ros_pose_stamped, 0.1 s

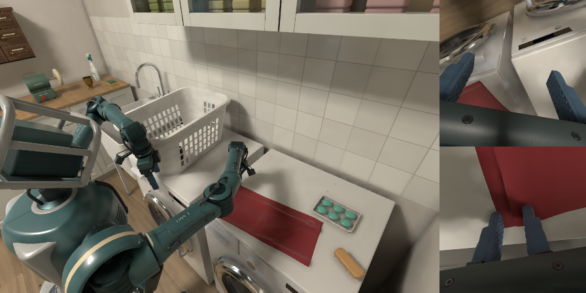R 611 -97 864, -3 1 -100, -99 -14 3, 24. L 311 47 1045, 8 -6 -100, 58 81 0, 86. Camera 70 -585 1614, 55 59 -58, 69 -72 -7
right_pose: {position: {x: 0.6112, y: -0.0972, z: 0.8636}, orientation: {x: 0.756, y: -0.654, z: -0.016, w: 0.007}}
right_gripper: {position: 0.0238}
left_pose: {position: {x: 0.3110, y: 0.0470, z: 1.0451}, orientation: {x: 0.304, y: 0.951, z: -0.014, w: 0.047}}
left_gripper: {position: 0.0858}

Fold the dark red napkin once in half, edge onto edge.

right_pose: {position: {x: 0.6111, y: -0.0972, z: 0.8637}, orientation: {x: 0.756, y: -0.654, z: -0.016, w: 0.008}}
right_gripper: {position: 0.0222}
left_pose: {position: {x: 0.3114, y: 0.0471, z: 1.0445}, orientation: {x: 0.304, y: 0.951, z: -0.014, w: 0.047}}
